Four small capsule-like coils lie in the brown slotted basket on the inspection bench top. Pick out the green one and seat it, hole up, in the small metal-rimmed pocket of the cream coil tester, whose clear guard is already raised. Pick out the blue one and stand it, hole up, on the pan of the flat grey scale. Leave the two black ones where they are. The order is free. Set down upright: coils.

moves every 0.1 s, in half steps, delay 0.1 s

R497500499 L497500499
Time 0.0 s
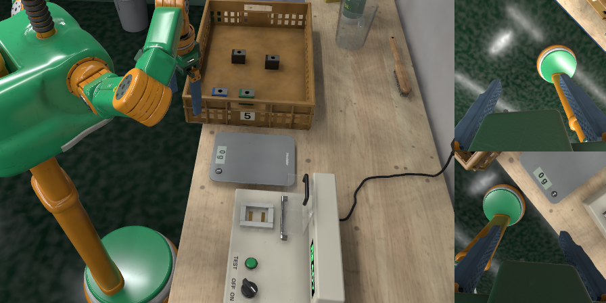C550 R470659413499600501563501422080e461609364 L417647526501600500562500422080e373611517

R499500498
R502500499506506501500
R508500502511514502500
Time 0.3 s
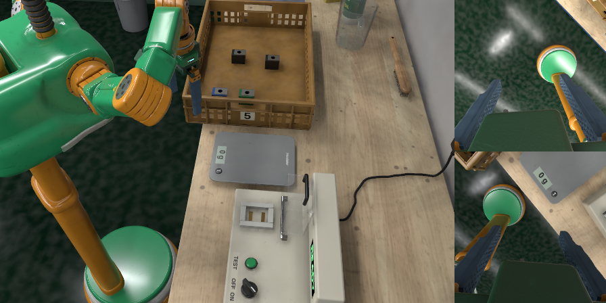C550 R471659413499600501563501422080e461609364 L417647526501600500562500422080e373611517

R517502503516522506500e503526483
R523504506523530509500e506538480
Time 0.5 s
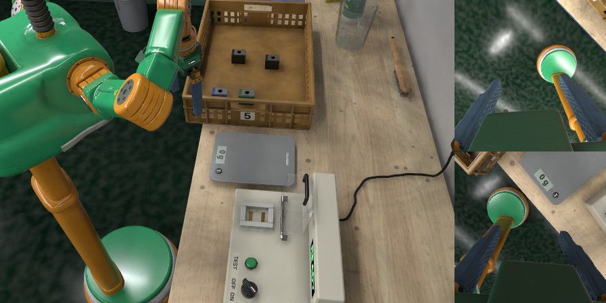C550 R471659414498600505559505419080e462612362 L417647527501600500562500422080e373611517

R525508510528534513500e510552479
R530514516529538519500e515564483
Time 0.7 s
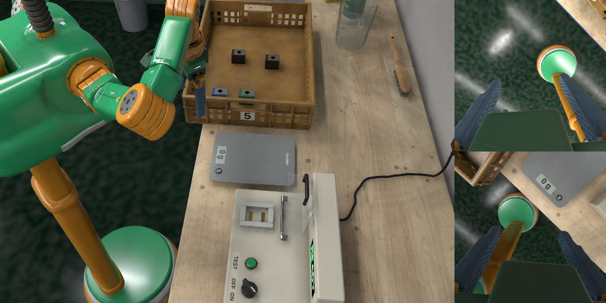C550 R474659414495599514549514414080e462616360 L417647526501600500562500422080e373611517

R531520525531538525500e522572493 L499500498
R529526536529536529500e531578504
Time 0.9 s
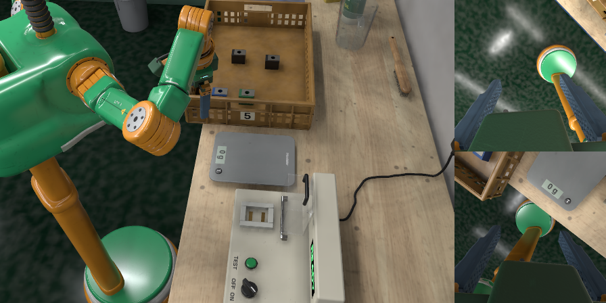C550 R478660416490596526535528410080e464623358 L417647526501600500562500422080e373611517

R524532551524532532500e538580521
R518536567517526537500e546576541 Le500500500
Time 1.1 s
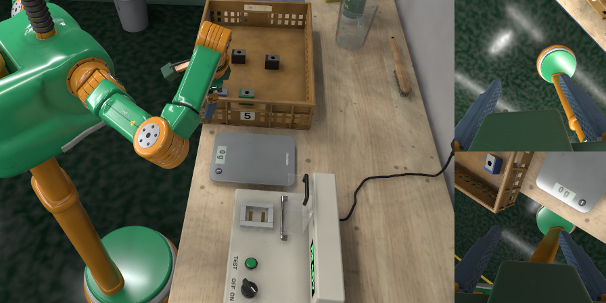C550 R481663420483591539518541411080e467632358 L417646526501600500562500422080e373611517

R507538584510518537500e551568562
R496536596500510529500e553548580
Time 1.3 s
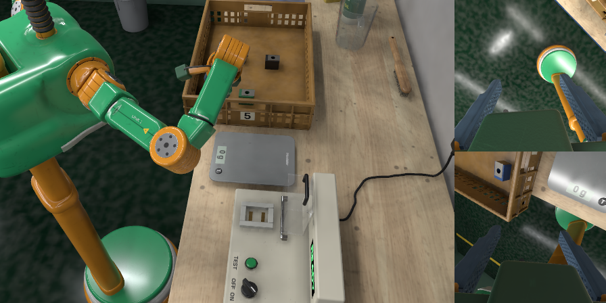C550 R483667427474584547502549413080e472641363 L418646526501600500562500422080e373611517

R484534604488504522500e550526594
R477528604480498513500e545510609
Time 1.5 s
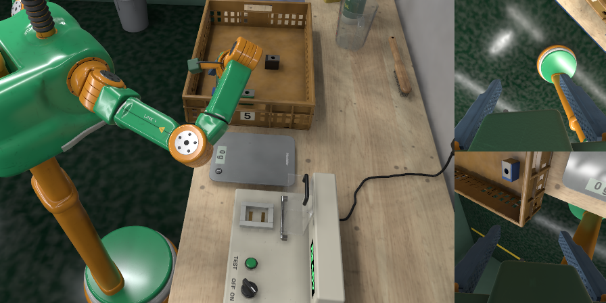C550 R483672438465581548493549413080e478647372 L418646526501600501562500422080e373611517

R474524599474496500500e535486611
R475520586470498486500e522470606
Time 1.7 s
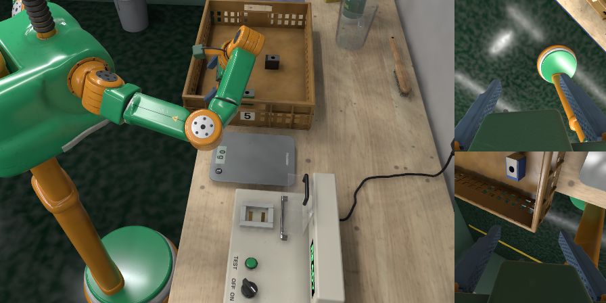C550 R481675449459582540491541409080e483648384 L418647526501600501562500422080e373611517

R484516570467500476500e509458602
R496510555468504466500e498446595 Le503502501
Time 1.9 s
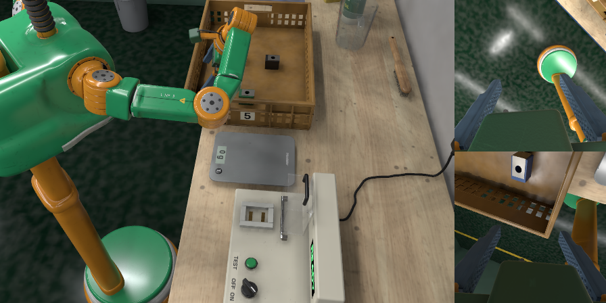C550 R478678459462588529494529404080e486645397 L418647527501600501562500422080e372611517

R507504543471506459500e488440580
R519496533476508456500e480440568
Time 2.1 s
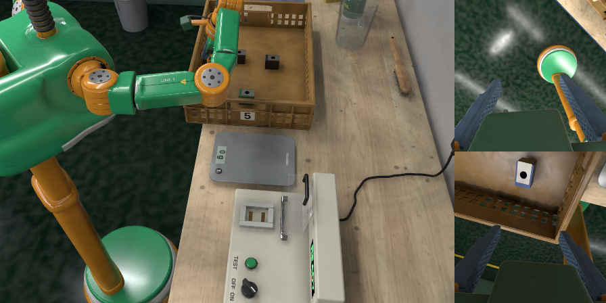C550 R477679466473595517497516401080e486639408 L417647527501600501562500422080e372611517

R527490523481510457500e477448556
R528484517486508461500e475456543
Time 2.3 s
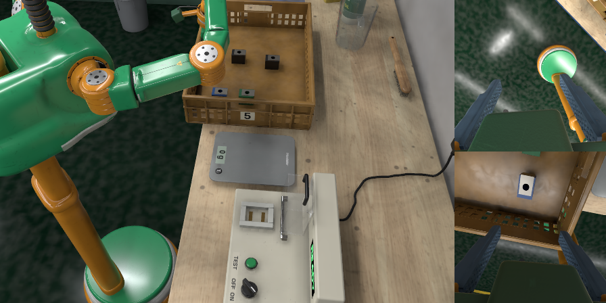C550 R478679470489599507497507400080e483632416 L417647527501600500562500422080e372611517

R527484511492508467500e480468535
R518486505496506476500e486480519
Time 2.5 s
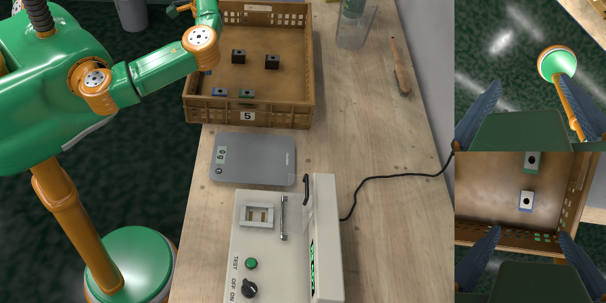C550 R482678472504600501494501400080e480627421 L417647527501600500562500422080e372611517

R510492501498502487500
hold
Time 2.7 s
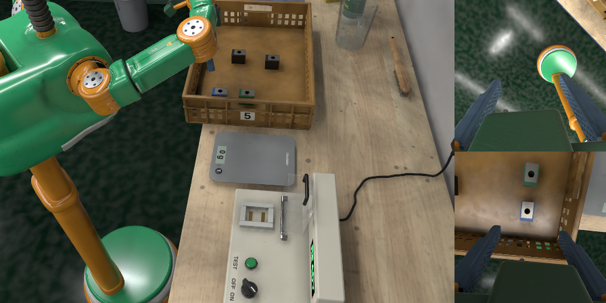C550 R484676473513599499492500400080e479624423 L417647527501600500562500422080e372611517

R501498497
hold
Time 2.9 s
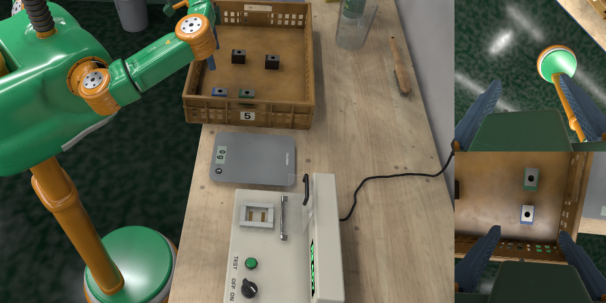C550 R484676473515599498492500400080e478624423 L417647527501600500562500422080e372611517

hold
hold
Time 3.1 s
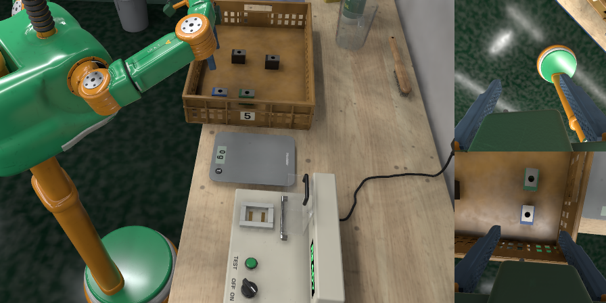C550 R484676473515599499492500400080e478624423 L417647527501600500562500422080e372611517

hold
R498500494
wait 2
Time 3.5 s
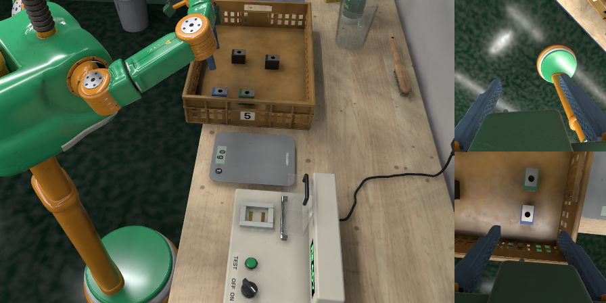C550 R484676473515599499492500400080e479624423 L417647527501600500562500422080e372611517

R498504497500500500476
R501524497
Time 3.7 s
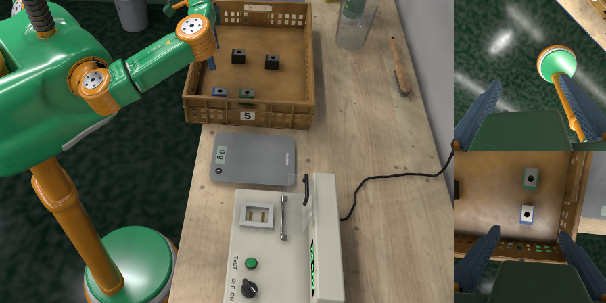C550 R484676473515599499492500400080e479624423 L417647527501600500562500422080e372611517

R503546498500502500500
R506568501
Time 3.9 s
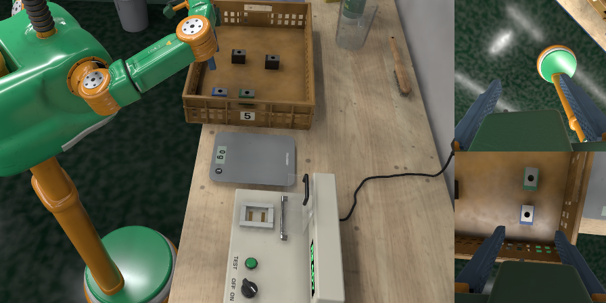C550 R484678473515599499492500400057e479625423 L417647527501600500562500422080e372611517

R507582503
R506588501502502499500
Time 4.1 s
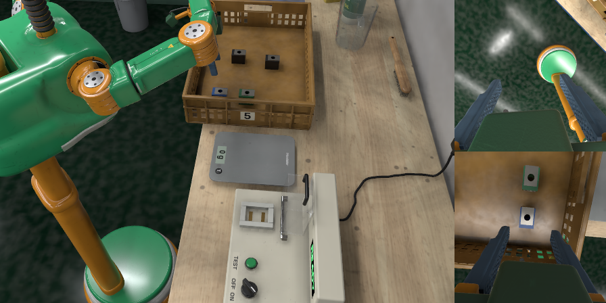C550 R485686473515599498491500400056e480629423 L417647527501600500562500422080e372611517

R506586501
R504574499
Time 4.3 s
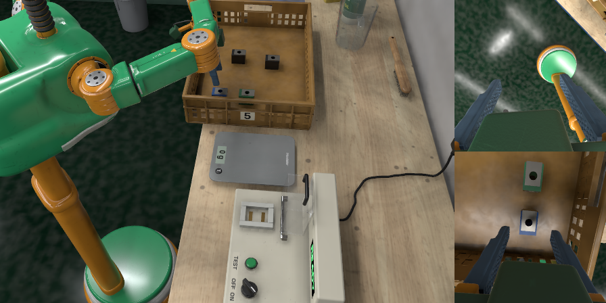C550 R486696474515599498490500401056e480634424 L417647527501600500562500422080e372611517

R503562498
R503546498
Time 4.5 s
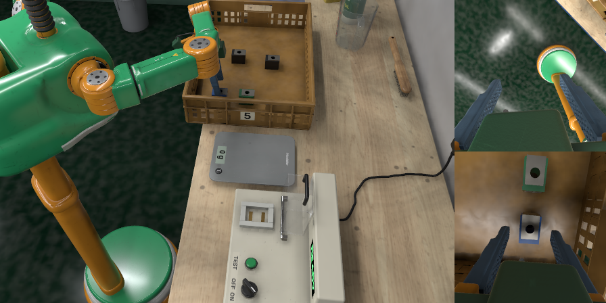C550 R486704474515599498490500401056e480638424 L417647527501600500562500422080e372611517

R501530497
R501514497
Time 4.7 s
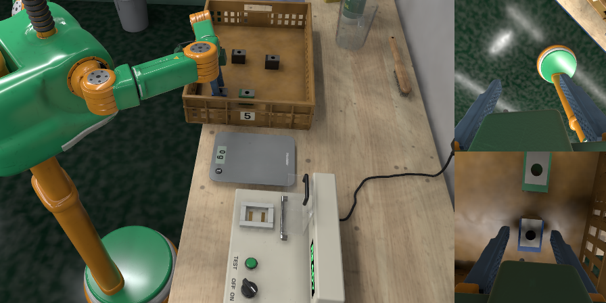C550 R487710474515599498490500401056e480641424 L417647527501600500562500422080e372611517

R501504497
hold
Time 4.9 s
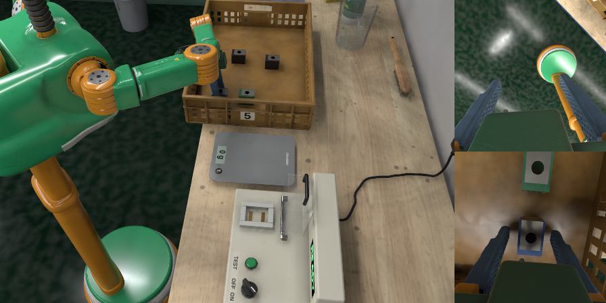C550 R487712474515599499490500401056e480642424 L417647527501600500562500422080e372611517

hold
R498498497500500500464
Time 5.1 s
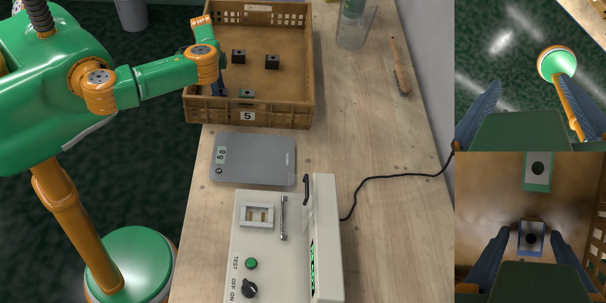C550 R487712474515599499490500401056e480642424 L417647527501600500562500422080e372611517

hold
hold
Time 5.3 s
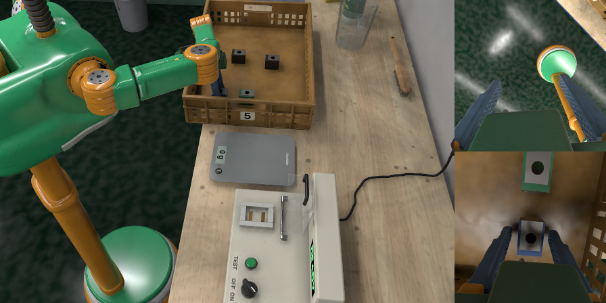C550 R487712474515599499490500401050e480642424 L417647527501600500562500422080e372611517

R501500497
R501496497
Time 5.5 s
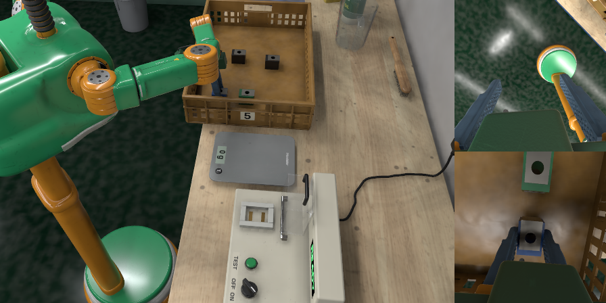C550 R486712474515599499490500401032e480642424 L417647527501600500562500422080e372611517

R499472498
R498442497
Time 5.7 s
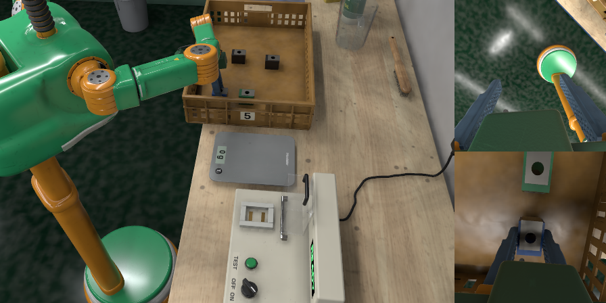C550 R487711474515599499490500401032e480642424 L417647527501600500562500422080e372611517

R497416492
R500404488
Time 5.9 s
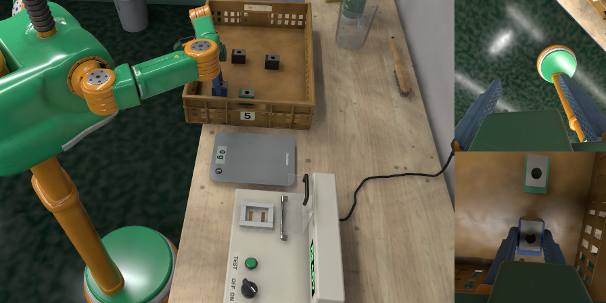C550 R487703474516599499490501401032e480639424 L417647527501600500562500422080e372611517

R504416481
R506440477
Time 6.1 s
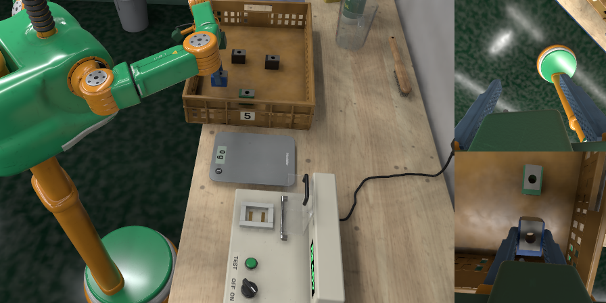C550 R487692473516599499490501400032e481633422 L417647527501600500562500422080e372611517

R505468482
hold
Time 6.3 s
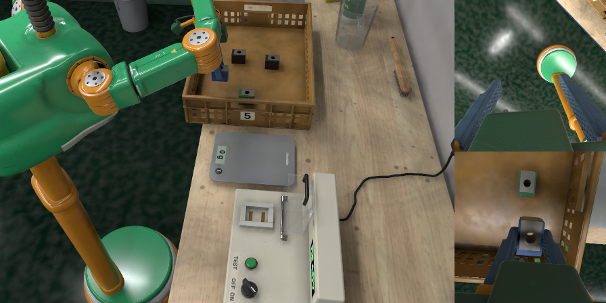C550 R488687471516599499490501400032e481630420 L417647527501600500562500422080e372611517

R499498498
hold
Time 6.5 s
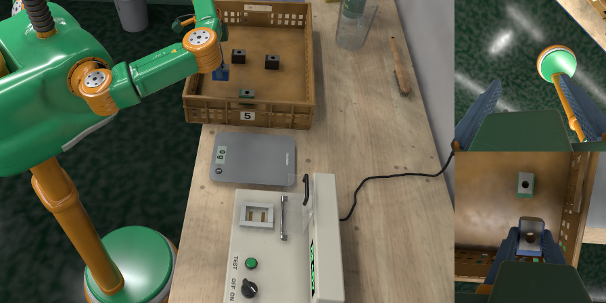C550 R488686471515599499490500401032e481630420 L417647527501600500562500422080e372611517

R498494497
R501476487
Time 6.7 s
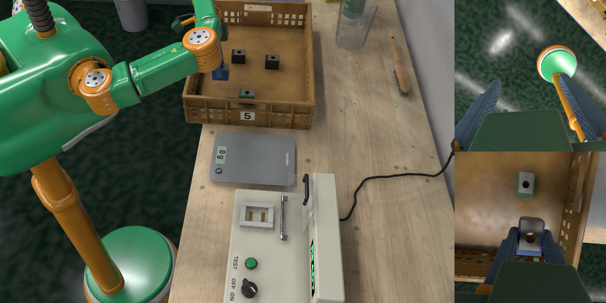C550 R488686471516599498490500401032e481629420 L417647527501600500562500422080e372611517

R508462473
R523472444
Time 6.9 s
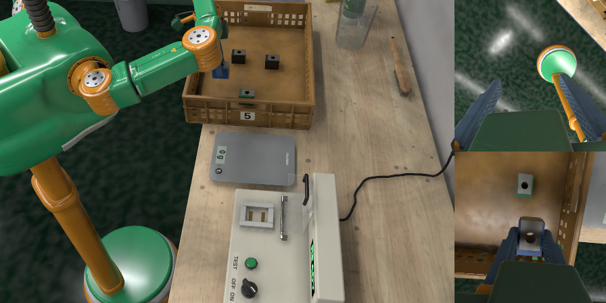C550 R489683469516599499490500400032e481628419 L417647527501600500562500422080e372611517

R534490418
R541500402498500501500
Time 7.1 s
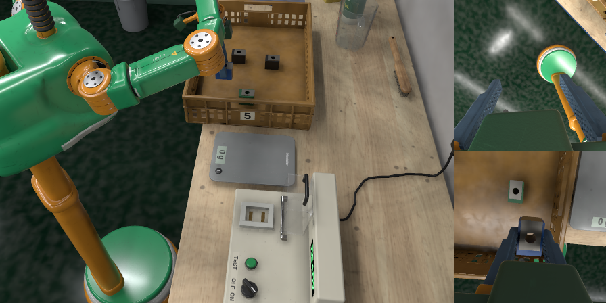C550 R492680463516599500490501400032e483627414 L417647527501600500562499422080e372611517

R541500399
R541500402
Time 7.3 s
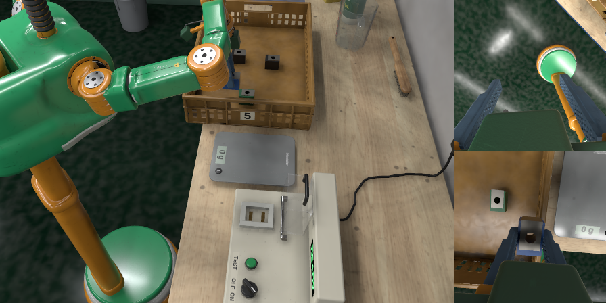C550 R497680452516599500490502400032e485628404 L417647527501600500562499422080e372611517

R539502403
R540504404497500499500
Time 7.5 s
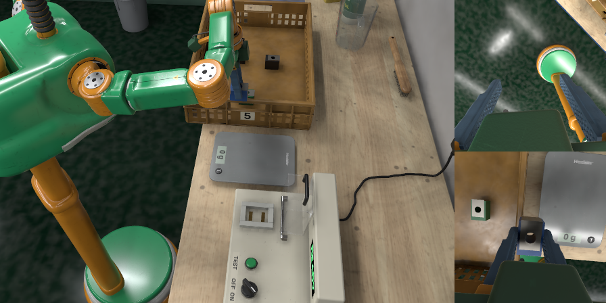C550 R502680442516599500490501400032e485629394 L418647526501600500562500422080e372611517

R539508407
R536530412497500499500
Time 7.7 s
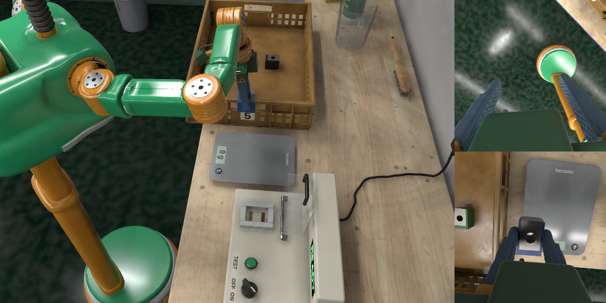C550 R507681431516599500491501400032e484631385 L417647526501600500562500422080e372611517

R532554424497500499500
R521576448
